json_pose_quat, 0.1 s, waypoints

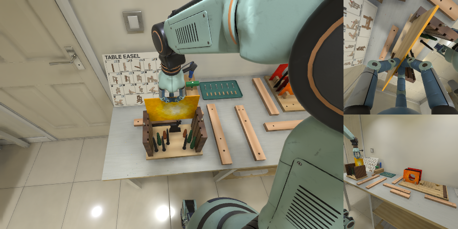R 408 230 291, 5 -1 -100, -99 -11 -4, 0, tips 0 -10 144, 6 5 142, -5 5 143. Base. Camera 40 213 742, 54 3 -84, 5 -100 0
{"arm": {"position": [0.408, 0.230, 0.291], "rotation": [0.012, -0.744, 0.668, -0.020], "gripper": 0.000, "thumb": [0.000, -0.010, 0.144], "index": [0.006, 0.005, 0.142], "middle": [-0.005, 0.005, 0.143]}, "base": [0.000, 0.000, 0.000]}

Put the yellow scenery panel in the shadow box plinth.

{"arm": {"position": [0.408, 0.230, 0.285], "rotation": [0.013, -0.744, 0.668, -0.020], "thumb": [0.000, 0.003, 0.137], "index": [-0.007, -0.004, 0.133], "middle": [0.007, -0.004, 0.134]}, "base": [0.000, -0.001, 0.000]}
